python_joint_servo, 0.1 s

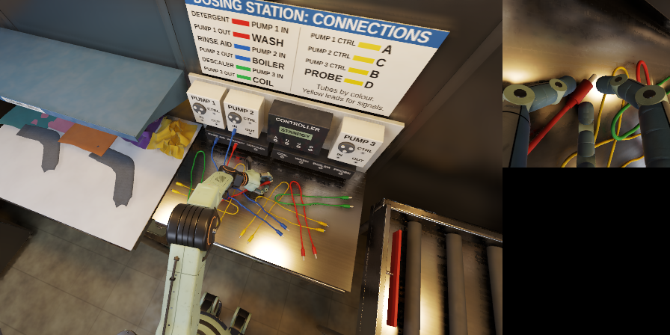R joints -12 42 90 106 -40 -2, 649 -8 923, 49 -51 -71, -37 -86 36, 26, tips 0 -21 147, 18 10 146, -18 10 146. Torso joints 280. Base. Camera 199 -141 1909, 44 20 -88, 38 -93 -2
arm.servo_j([-0.213, 0.738, 1.564, 1.844, -0.697, -0.041])
arm.gripper.move(0.026)
arm.move_thumb(0.000, -0.021, 0.147)
arm.move_index(0.018, 0.010, 0.146)
arm.move_middle(-0.018, 0.010, 0.146)
torso.move(0.280)
base.move(0.000, 0.000, 0.000)

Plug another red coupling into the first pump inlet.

arm.servo_j([-0.213, 0.742, 1.564, 1.839, -0.695, -0.035])
arm.gripper.move(0.025)
